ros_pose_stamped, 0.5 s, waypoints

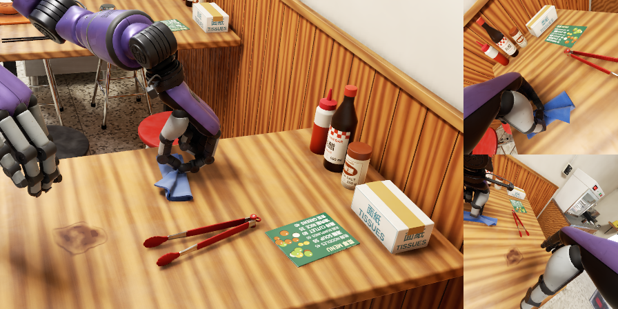R 759 -87 217, 0 0 -100, 100 0 0, 168, tips 26 -18 216, 37 182 218, 7 183 219, -22 184 213, -49 181 180. L 926 311 25, -22 -16 -96, -78 -57 27, 0, tips 22 -72 195, 32 -90 198, 12 -79 110, -18 -75 98, -39 -73 89. Camera 1494 -810 856, -30 80 -53, 91 40 8
right_pose: {position: {x: 0.7589, y: -0.0868, z: 0.2165}, orientation: {x: -0.707, y: -0.707, z: 0.000, w: 0.001}}
right_gripper: {position: 0.1680}
right_thumb: {thumb_x: 0.0262, thumb_y: -0.0185, thumb_z: 0.2162}
right_index: {index_x: 0.0369, index_y: 0.1823, index_z: 0.2183}
right_middle: {middle_x: 0.0069, middle_y: 0.1831, middle_z: 0.2193}
right_ring: {ring_x: -0.0219, ring_y: 0.1838, ring_z: 0.2128}
right_little: {little_x: -0.0491, little_y: 0.1807, little_z: 0.1800}
left_pose: {position: {x: 0.9260, y: 0.3109, z: 0.0246}, orientation: {x: 0.884, y: -0.447, z: -0.061, w: 0.120}}
left_gripper: {position: 0.0000}
left_thumb: {thumb_x: 0.0225, thumb_y: -0.0719, thumb_z: 0.1948}
left_index: {index_x: 0.0322, index_y: -0.0897, index_z: 0.1980}
left_middle: {middle_x: 0.0117, middle_y: -0.0789, middle_z: 0.1098}
left_ring: {ring_x: -0.0180, ring_y: -0.0746, ring_z: 0.0980}
left_little: {little_x: -0.0387, little_y: -0.0733, little_z: 0.0892}

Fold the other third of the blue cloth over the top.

right_pose: {position: {x: 0.7590, y: -0.0866, z: 0.2166}, orientation: {x: -0.707, y: -0.707, z: 0.000, w: 0.000}}
left_pose: {position: {x: 0.8917, y: 0.2845, z: 0.0360}, orientation: {x: 0.890, y: -0.453, z: -0.020, w: 0.039}}
left_thumb: {thumb_x: 0.0316, thumb_y: -0.0891, thumb_z: 0.1864}
left_index: {index_x: 0.0361, index_y: -0.0719, index_z: 0.1876}
left_middle: {middle_x: 0.0116, middle_y: -0.0783, middle_z: 0.1104}
left_ring: {ring_x: -0.0185, ring_y: -0.0752, ring_z: 0.0976}
left_little: {little_x: -0.0375, little_y: -0.0737, little_z: 0.0893}
